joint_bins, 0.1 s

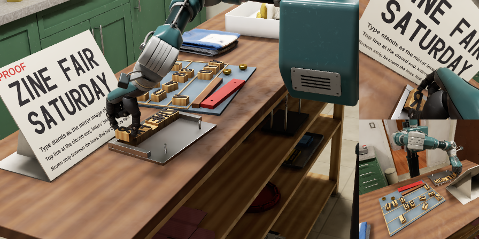R joints 97 -2 -107 99 59 -85 113, 473 175 54, 0 0 -100, 99 -10 0, 24, tips 15 19 124, 15 71 125, 7 45 63, -10 43 56, -22 42 51. Torso joints 671. Base. Camera -291 1236 664, 45 -79 -41, -88 -48 -5

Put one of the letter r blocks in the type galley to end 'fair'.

128 128 128 128 127 127 128 23 128 128 128 128 128 128 128 128 128 128 128 128 128 128 128 126 128 128 128
